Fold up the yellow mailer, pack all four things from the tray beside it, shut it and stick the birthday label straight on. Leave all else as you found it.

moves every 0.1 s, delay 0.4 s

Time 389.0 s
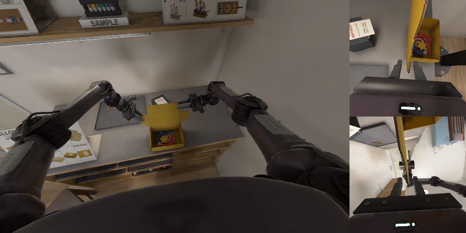C555 R502638364402511484515491402030e564584310 L446661356553585500515491402032e406578284 E491554

hold
R500498497
hold
R500498497500500500496 L501499497500500500496
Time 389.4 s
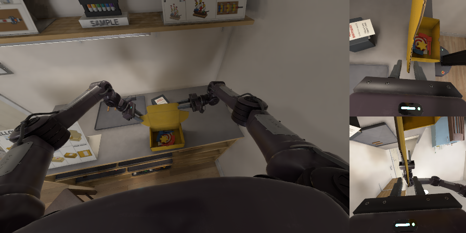C555 R502638365402511484515491402030e564584310 L446661356553585501515492401030e405579284 E491554

hold
L500499498500500500496
hold
R500498497500500500496 L501499497500500500496
L501499497
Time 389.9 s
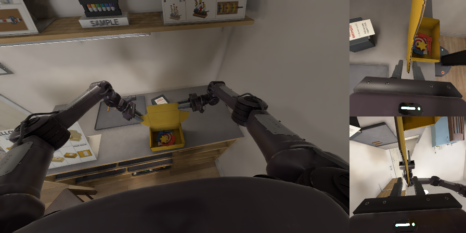C555 R502637365402511484516491402030e564583310 L446661356553585501515492401026e405579284 E491554

R500498496500500500496 L500499498500500500496
hold
R499499497500500500496 L501498497500500500496
hold
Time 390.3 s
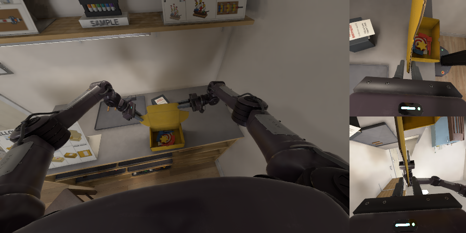C555 R502637365402511483516491402022e564583310 L446662356553585501515491401018e405579284 E491554

R500498497500501500496 L500499497500500500497
hold
R500498497500500500497 L500499498500500500497
L501499498
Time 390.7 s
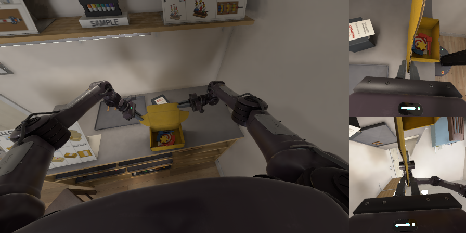C555 R502638365402511483516491402014e564583310 L446661356553585501515491401010e406579284 E491554

R500498497500500500497
hold
R499498496
R499498496500500500506 L500499498500500500506
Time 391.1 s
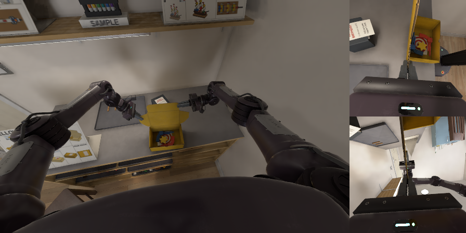C555 R502637365402511484515491402003e564584310 L446661356553585500515491401002e406579284 E491554

hold
hold
L501499497
hold
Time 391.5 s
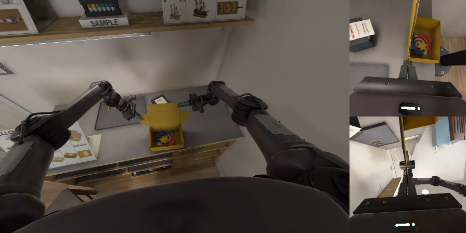C555 R502637365402511484515491401002e564584310 L446661356553585500514491401002e406578284 E491554

hold
hold
hold
hold
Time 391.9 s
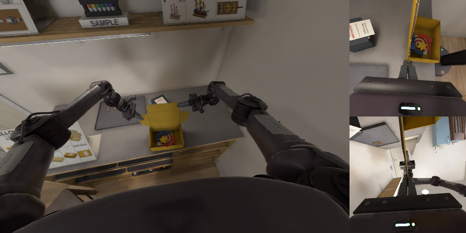C555 R502638365402511484515491402002e564584310 L446661356553585500514491401002e406578284 E491554

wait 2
R500498494506499501500e506502498
R500499492512499502500e513505495
R500499492514500502500e516507493
R501499492515500502500e517509491
R501499492515500503500e519510490
R500499492514500503500e519510488
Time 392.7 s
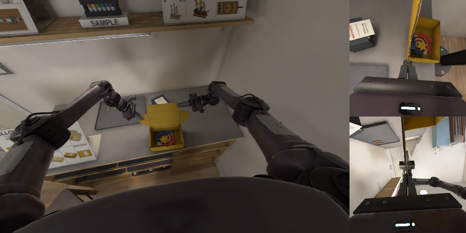C555 R503637364402511485516500401002e567585309 L446661356553585500514491401002e406578284 E491554

R501499492515500502500e519509488
R501499491515500502500e517508489
R500500492515500503500e512506491 L500499497
R500500492515500503500
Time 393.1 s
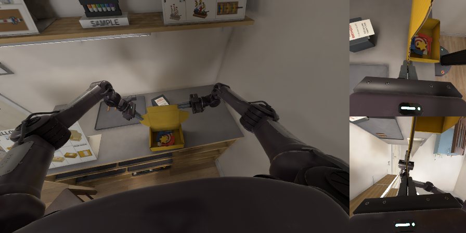C555 R503638362401510487515521403002e576590304 L446662356553585500514492401002e406579284 E491554

R500501493515499502500
R500501493515499502500
R500502493515500502500
R500502493514500503500
